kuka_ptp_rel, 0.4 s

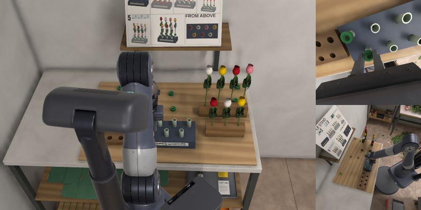R joints 44 33 105 0 41 1, 329 -261 910, 0 0 -100, -71 -71 0, 23. Torso joints 529. Base. Camera -423 293 2014, 54 -43 -72, -66 -75 -5

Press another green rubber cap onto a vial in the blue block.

PTP_REL {A1 0.10, A2 0.49, A3 0.14, A4 0.00, A5 -0.65, A6 -0.10}
GRIP(0.5)
